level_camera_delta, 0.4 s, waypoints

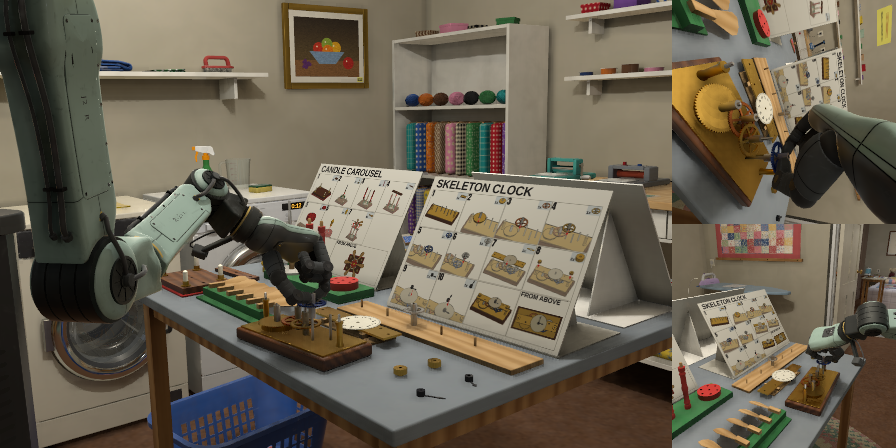R -41 320 1134, 46 80 -38, 70 -7 71, 0, tips 23 42 128, 25 67 131, 8 54 76, -13 51 68. Base. Camera 415, 0 16 99, 100 3 0

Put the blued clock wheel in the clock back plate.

R500505500500500500500t501508496i501493496m500500500r500500500 B500500500
